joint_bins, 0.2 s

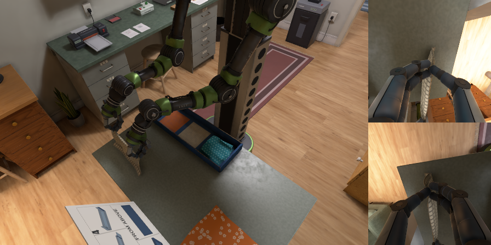R joints -12 19 84 -12 -52 -164, 686 -98 118, 20 -1 -98, -98 1 -20, 0, tips 0 -6 146, 12 7 147, -12 5 147. L joints -15 20 83 -17 -54 -160, 685 114 117, 20 1 -98, 98 3 20, 0, tips 0 8 144, 12 -6 145, -12 -4 147. Torso joints 700. Base. Camera 828 678 950, -38 -52 -77, -75 65 -7

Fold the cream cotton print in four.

127 118 137 126 133 130 0 128 128 128 128 128 128 128 128 128 125 117 137 120 135 134 0 128 128 128 128 128 128 128 128 128 128 128 128 128
